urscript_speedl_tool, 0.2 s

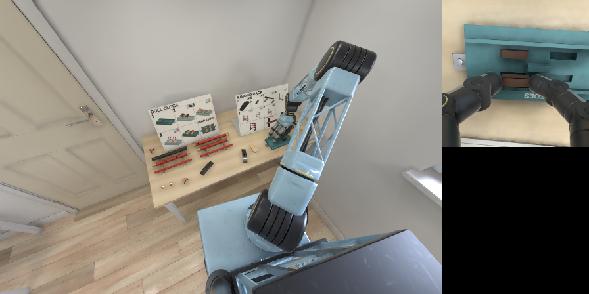R 454 855 733, 7 99 -15, -91 0 -41, 29, tips 0 -27 176, 30 97 175, 0 25 178, -30 98 175. Base. Camera 906, 0 81 59, 100 0 0

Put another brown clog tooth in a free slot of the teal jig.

speedl(in_tool([-0.005, -0.010, 0.023, -0.01, 0.00, 0.02]), a=5)
rq_move(231)
set_thumb([0.000, 0.000, 0.000])
set_index([0.000, 0.000, 0.000])
set_middle([0.000, 0.000, 0.000])
set_ring([0.000, 0.000, 0.000])
set_base([0.000, 0.000, 0.00])
